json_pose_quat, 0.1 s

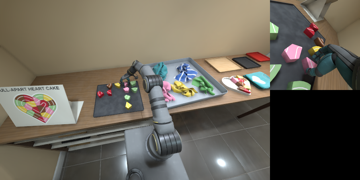R 595 134 48, -1 0 -100, 10 100 0, 35, tips 13 15 104, 18 63 106, 4 63 105. Base. Head -10 52. Camera 14 146 677, 61 -11 -79, -17 -98 0
{"arm": {"position": [0.595, 0.134, 0.048], "rotation": [0.003, -0.049, -0.999, -0.002], "gripper": 0.035, "thumb": [0.013, 0.015, 0.104], "index": [0.018, 0.063, 0.106], "middle": [0.004, 0.063, 0.105]}, "base": [0.000, 0.000, 0.000], "head": [-0.175, 0.907]}

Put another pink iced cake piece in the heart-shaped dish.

{"arm": {"position": [0.595, 0.134, 0.037], "rotation": [0.003, -0.050, -0.999, -0.002]}}
